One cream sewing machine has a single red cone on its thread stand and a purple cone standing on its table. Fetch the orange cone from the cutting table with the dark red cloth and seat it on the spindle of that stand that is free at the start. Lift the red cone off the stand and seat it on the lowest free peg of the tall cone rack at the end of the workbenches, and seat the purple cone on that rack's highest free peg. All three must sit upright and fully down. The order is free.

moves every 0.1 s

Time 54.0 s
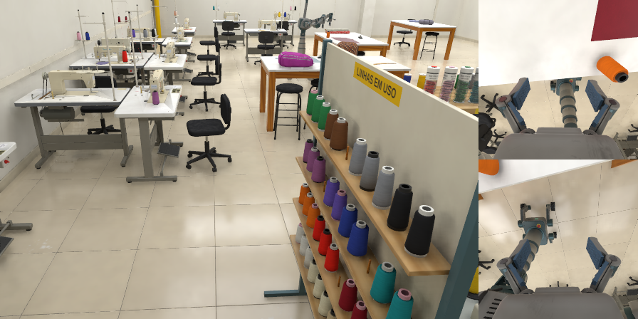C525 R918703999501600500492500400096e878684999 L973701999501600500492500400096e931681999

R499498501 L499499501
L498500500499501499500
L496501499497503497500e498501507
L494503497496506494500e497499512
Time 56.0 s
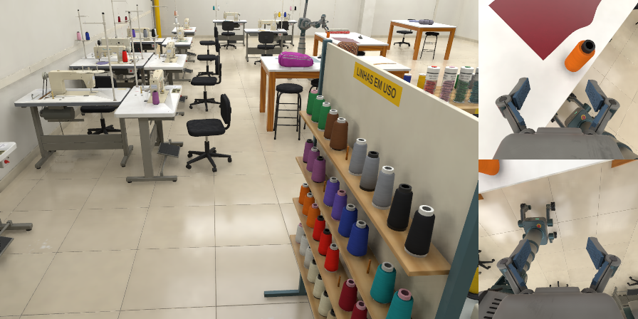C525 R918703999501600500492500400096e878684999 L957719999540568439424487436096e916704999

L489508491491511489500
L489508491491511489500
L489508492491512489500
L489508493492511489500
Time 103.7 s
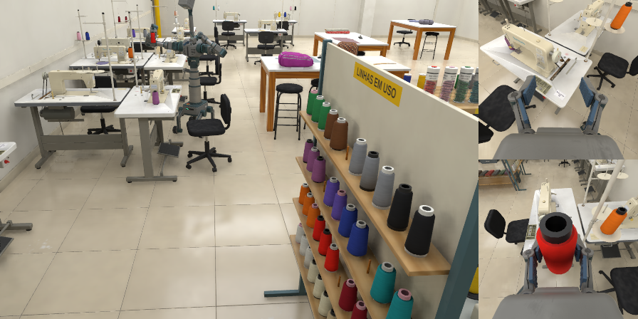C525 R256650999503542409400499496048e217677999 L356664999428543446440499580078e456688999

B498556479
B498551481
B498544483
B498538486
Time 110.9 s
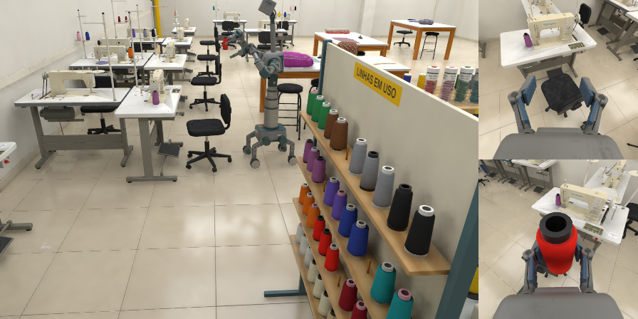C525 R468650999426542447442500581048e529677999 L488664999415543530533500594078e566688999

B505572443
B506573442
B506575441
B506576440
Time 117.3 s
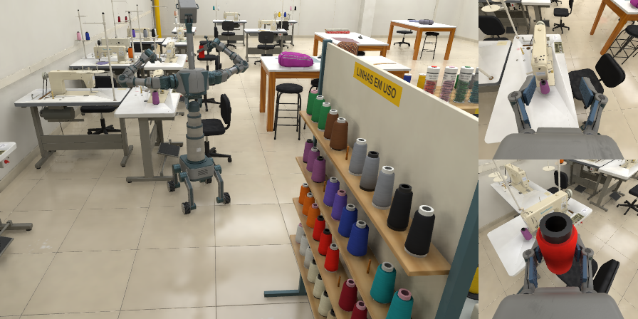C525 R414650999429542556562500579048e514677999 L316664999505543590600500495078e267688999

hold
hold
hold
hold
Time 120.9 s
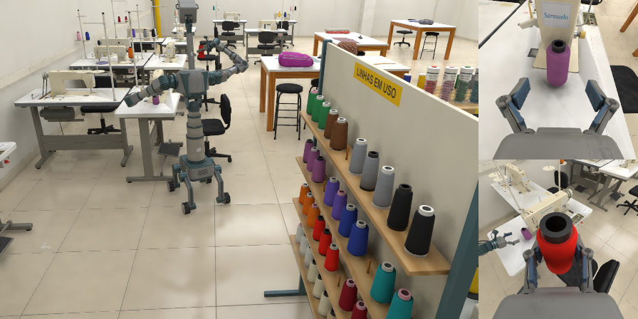C525 R413650999429542556562500579048e513677999 L301750999485542589599500517096e277730999

L498507513
L496511521
L495513526
L494514530
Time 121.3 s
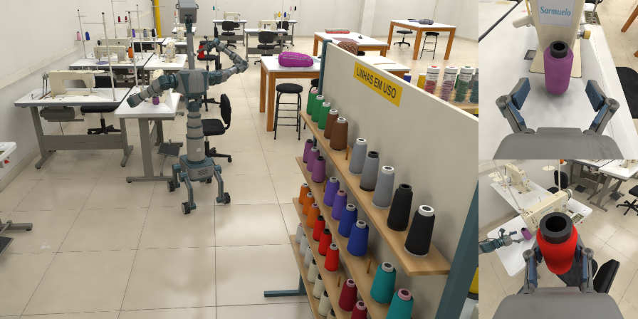C525 R413650999429542556562500579048e513677999 L300756999485542589599500517096e280733999

L494515530
L495514527
L495511522
L496508516
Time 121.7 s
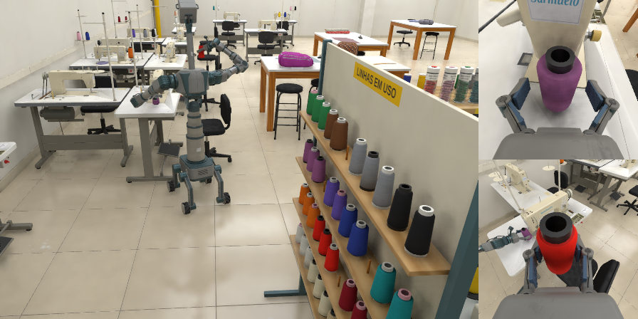C525 R413650999429542556562500579048e513677999 L297762999485542589599500517096e285736999

L498505511
L499501505
hold
hold
hold
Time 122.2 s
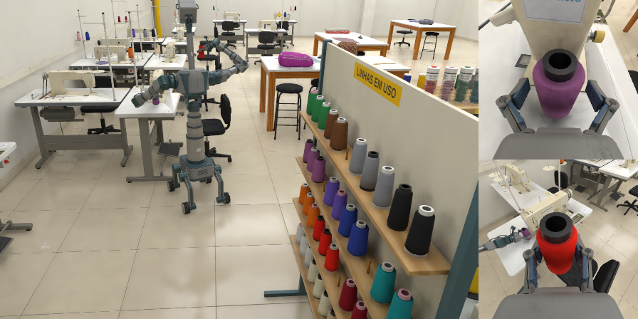C525 R413650999429542556562500579048e513677999 L297763999485542589599500517096e286737999

L499499499500500500460
L500499499500500500460
L500498499500500500460e499497503
L500498498500500500460e499496502
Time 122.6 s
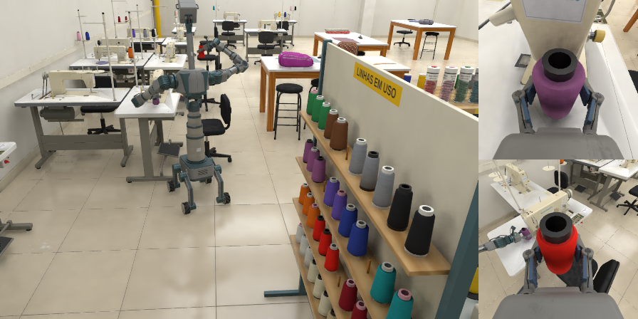C525 R413650999429542556562500579048e513677999 L297763999485542589599500517060e286736999

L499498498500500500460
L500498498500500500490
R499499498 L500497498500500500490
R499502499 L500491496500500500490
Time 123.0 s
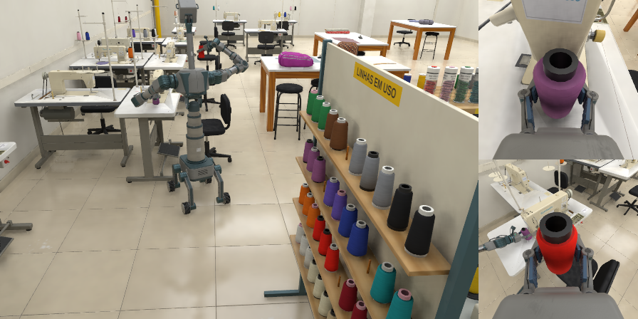C525 R413650999429542556562500579048e513677999 L297763999485542589599500517059e286736999

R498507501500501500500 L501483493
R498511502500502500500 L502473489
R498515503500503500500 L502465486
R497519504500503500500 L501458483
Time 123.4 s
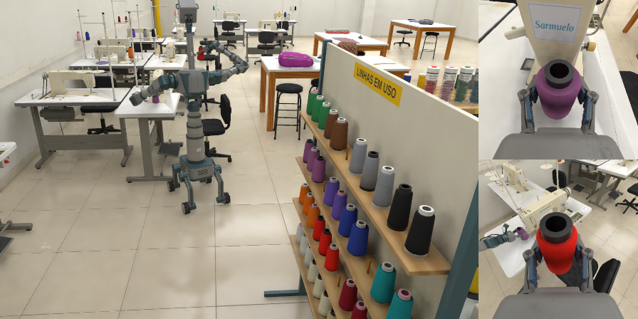C525 R412655999430542558564500577048e514678999 L298753999485542589599500517060e282732999

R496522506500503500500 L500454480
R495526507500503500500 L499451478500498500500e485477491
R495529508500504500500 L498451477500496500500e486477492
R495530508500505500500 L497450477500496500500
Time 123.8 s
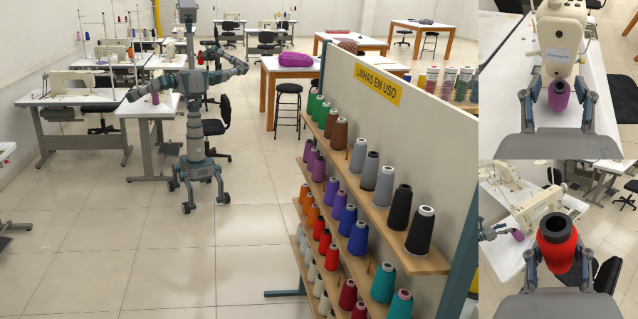C525 R410667999433542561567500574048e516682999 L298733999482542589598500520060e276723999

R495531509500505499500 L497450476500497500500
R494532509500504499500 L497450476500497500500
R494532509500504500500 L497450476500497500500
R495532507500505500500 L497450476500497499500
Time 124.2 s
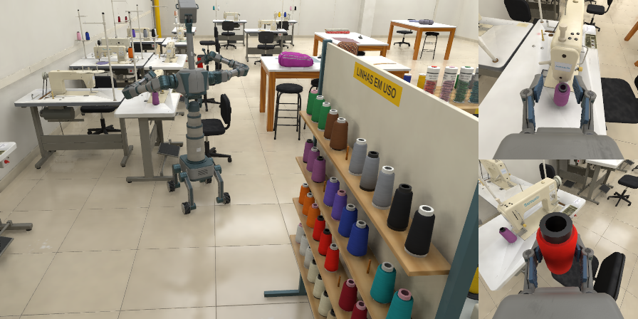C525 R408681999437542565572500569048e515686999 L296713999478542588597500524050e272714999

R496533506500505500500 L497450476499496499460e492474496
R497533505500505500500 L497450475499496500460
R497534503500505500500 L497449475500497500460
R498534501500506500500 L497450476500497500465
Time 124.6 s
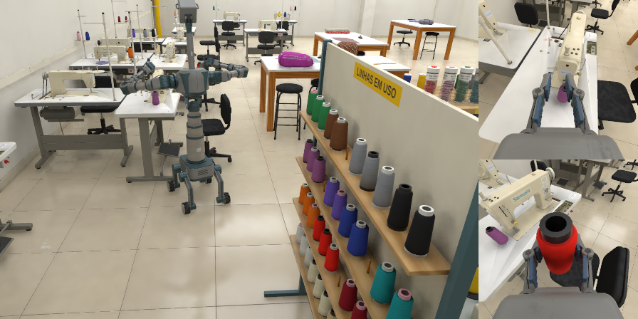C525 R406696999442542570577500564048e514690999 L295692999474542587596500529016e269703999

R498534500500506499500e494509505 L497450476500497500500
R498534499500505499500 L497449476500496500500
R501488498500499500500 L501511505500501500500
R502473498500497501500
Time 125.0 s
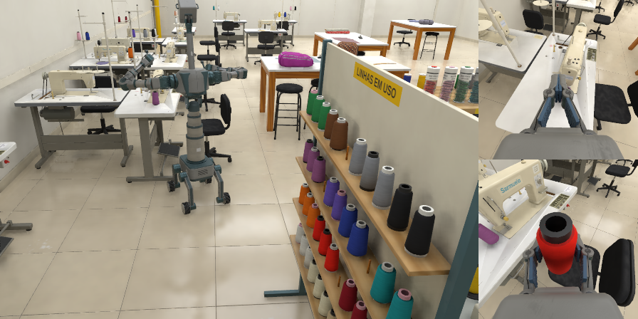C525 R406705999446542573580500560048e513693999 L295680999472542586595500531000e268698999

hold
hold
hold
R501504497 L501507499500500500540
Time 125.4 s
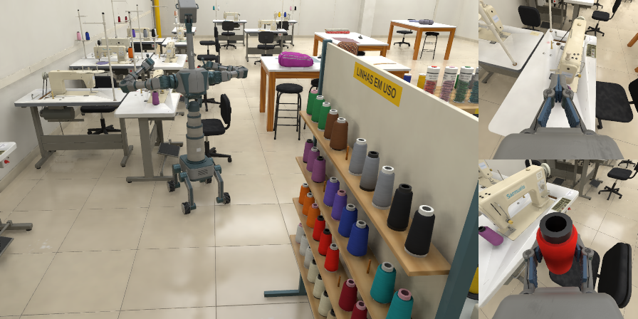C525 R406701999445542572579500561048e514692999 L295685999473542586595500530000e268700999

R501511496500501500500 L502517500500501500540
R501517495500502500500 L503526501500502500540
R501521494500503500500 L503532501500502500540
R501526492500503499500 L504539501500502500540e502514490
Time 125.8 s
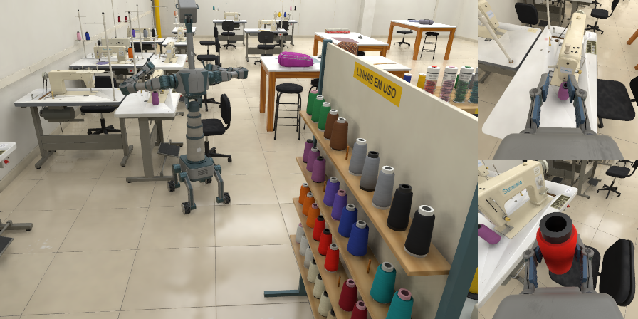C525 R407709999446542573581501559048e514694999 L296695999474542587596500528043e269705999

R501529491500504499500 L505543501500503500540
R502532491500504500500 L506546502500503500536
R502535491500504500500 L506548502500503500500
R502536491500505500500 L506548502501503500500
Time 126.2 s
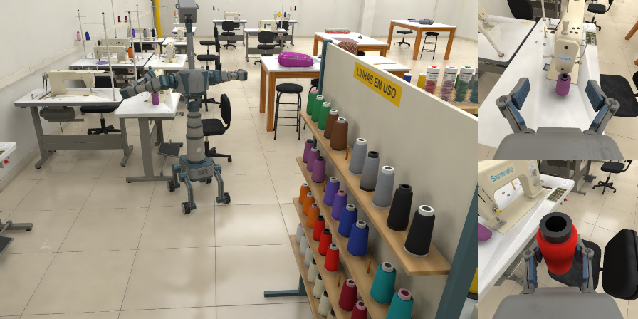C525 R407723999451542576584500554048e513700999 L298715999478542588597500524096e270713999

R502536490500505500500 L505547502501503500500
R501533490500504500500 L505546502500503500500
R502530491500503499500 L505545501500503500500e507517496
R502526493500503499500 L506540501e506515497
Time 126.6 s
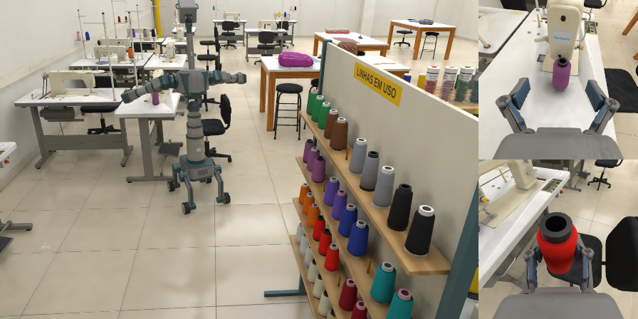C525 R408738999456542579587500549048e511707999 L300736999482542589598500520096e273721999

R502522494500503500500 L505533501500502500500e506514499
R501518495500503500500 L504526501
R501513495 L502520500500501500500
R500506496 L501510499
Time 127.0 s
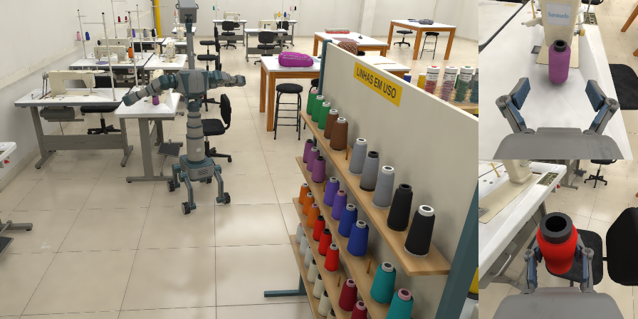C525 R408747999459542581589500545048e509712999 L302749999484542589598500518096e275727999

R500501498
hold
hold
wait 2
R501498500
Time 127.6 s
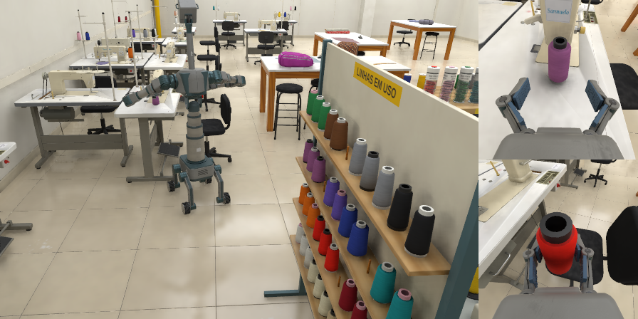C525 R408747999459543581589500546048e509712999 L302749999484542589598500518096e275727999

hold
hold
hold
L499502507
L497507516
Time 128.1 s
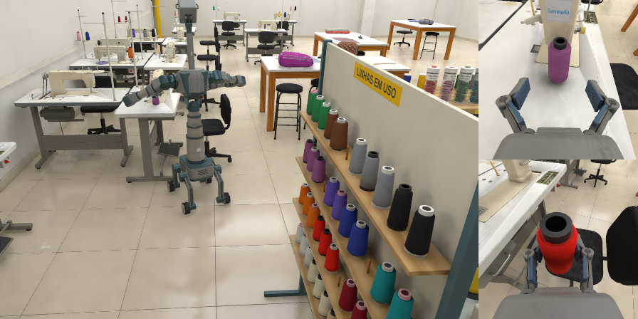C525 R408747999459543581589500546048e509712999 L302750999484542589598500518096e276728999

L496511525
R500498500 L495513530
L495515533
L495515534
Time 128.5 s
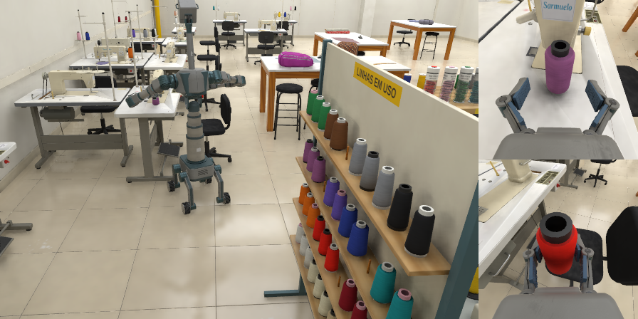C525 R408747999459543581589500546048e509712999 L300756999484542589598500518096e279733999

L495513531
L496512526e509502525
L497508519e506500519
L498505513e505501513
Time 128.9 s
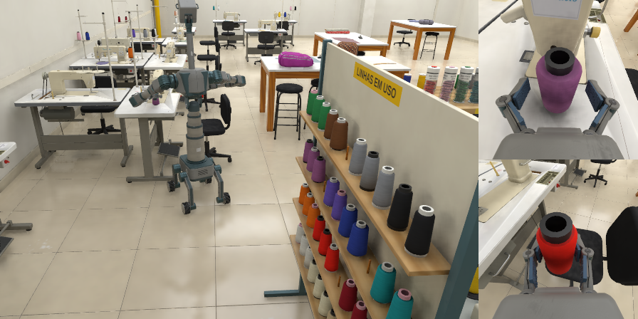C525 R408747999459543581589500546048e509712999 L298762999484542589598500518096e283734999

L499502506e504502507
hold
hold
hold
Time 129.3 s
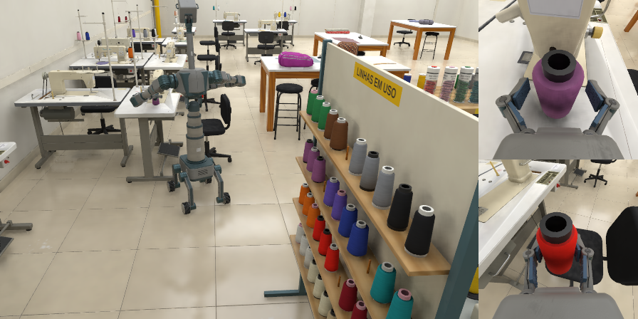C525 R408747999459543581589500546048e509712999 L298763999484542589598500518096e284735999

L499498499500500500460
L499498499500500500460
L500498499500500500460
L500499498500500499460
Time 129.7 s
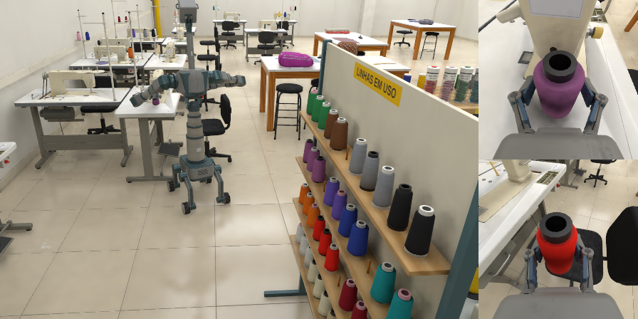C525 R408747999459543581589500546048e509712999 L297763999484542589598500518069e284735999

L500499499500500499460
L500499499500500500490
L500499499500500500490
L500499499500500500490
L500498498
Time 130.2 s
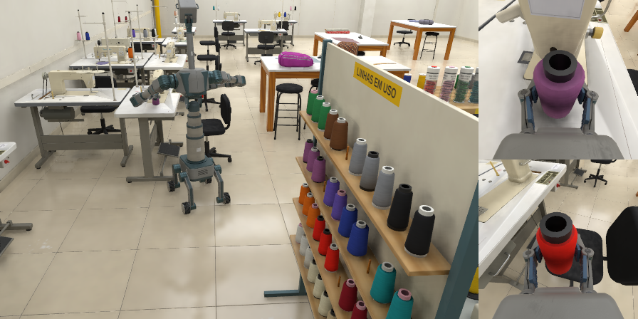C525 R408747999459543581589500546048e509712999 L298762999484542589598500518059e284735999

L500491498
L500482497
L500470496
L500463494
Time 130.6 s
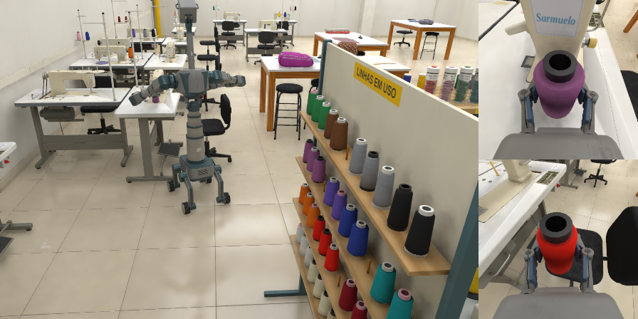C525 R408747999459543581589500546048e509712999 L298754999484542589598500518059e282732999

L500456491
L499452487
L498449482500499500500e486476493
L497449479500497500500e487476493
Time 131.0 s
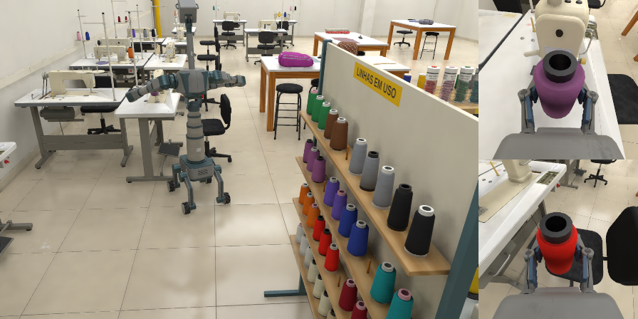C525 R408747999459543581589500546048e509712999 L297734999483542589598500519059e277723999

L497450477500496500500e488477492
L497450476500496500500e489478492
L497450475501497500500e491478492
L497450475500497500500e491477492
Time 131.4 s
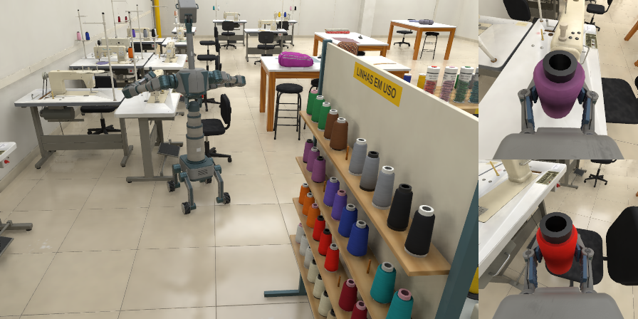C525 R408747999459543581589500546048e509712999 L296714999478542588597500524059e272714999

L497450476500497500500e492477494
L497449476500497500500e494478496
L497449476500497500500e495477497
L497450475500497500500e495476495
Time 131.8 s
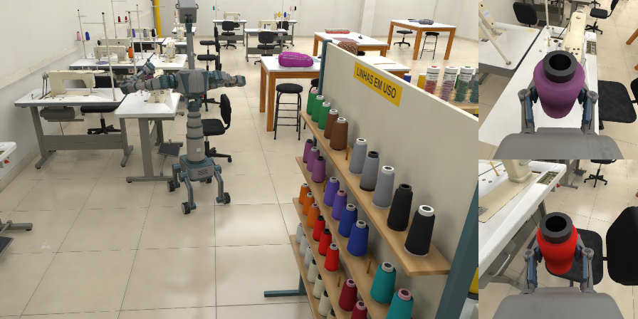C525 R408747999459543581589500546048e509712999 L295694999475542587596500528059e269704999

L497451475500497500500
L497449475500496500500
L497450476500496500500
L497450476500497500500
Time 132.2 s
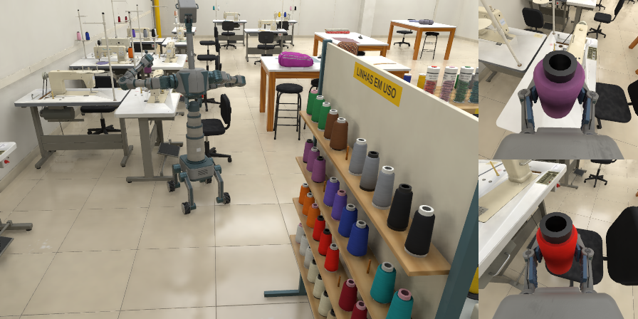C525 R408747999459543581589500546048e509712999 L293673999470542586594500533059e267694999

L497450476500497500500
L497449475500497500500
L498449475500496500500
L498449476501496500500e502472505
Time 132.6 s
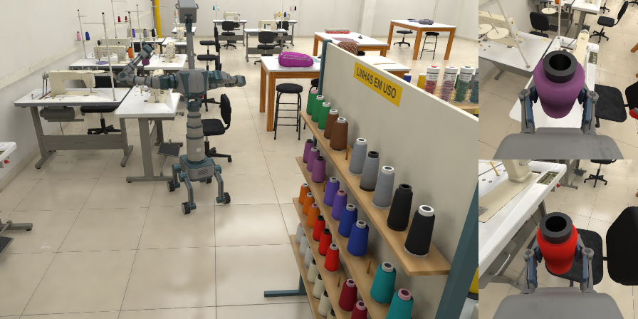C525 R408747999459543581589500546048e509712999 L292653999466543584593500537059e268684999

L498449476501497500500
L497450475500497500500
L497451475500497500500
L498452476500497500500e507466496
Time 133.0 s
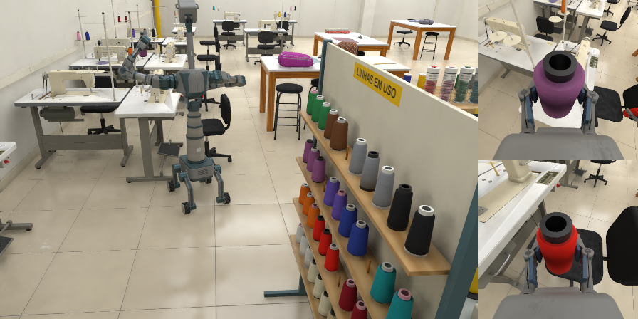C525 R408747999459543581589500546048e509712999 L291630999463543582591500541059e270667999

L499456479500497500500e507464487
L499461480501497500500e507469485
L499469484e506477487
L499477488501498501500e505484493
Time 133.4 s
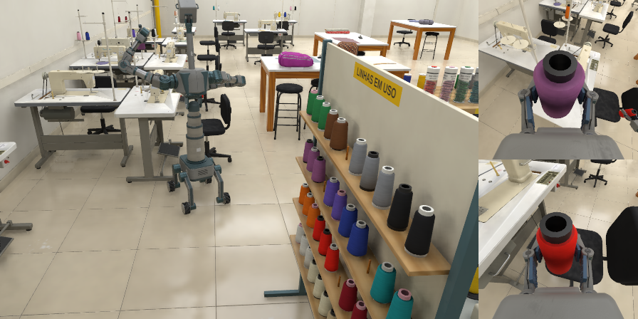C525 R408747999459543581589500546048e509712999 L290618999460543581590499544059e272658999

L499487493
hold
L501498499500500500500
hold
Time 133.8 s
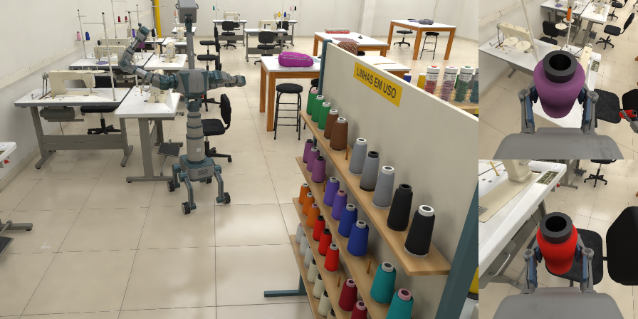C525 R408747999459543581589500546048e509712999 L290616999459542581589500545059e273656999

hold
B498500499
B495500497
B491500495
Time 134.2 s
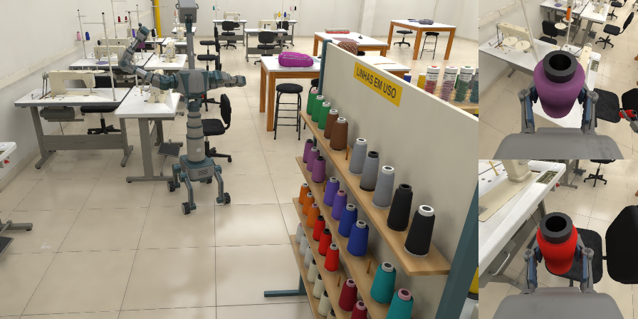C525 R410747999460543581589500545048e511712999 L291616999460542581590500544059e274656999

B487501494
R501498498 B483501492
B479501490
B476501488
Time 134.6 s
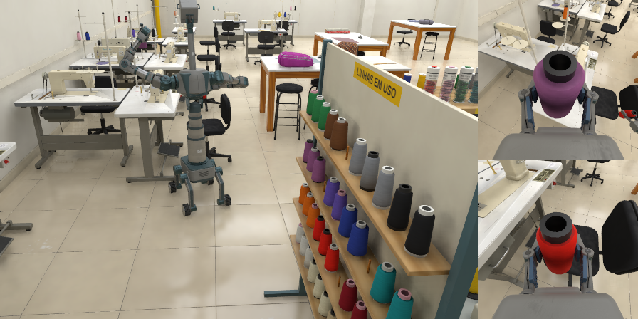C525 R417747999462543582591500542048e517712999 L296616999462542582591500542059e277656999

B472501486
B468502484
B465502482
B462502481
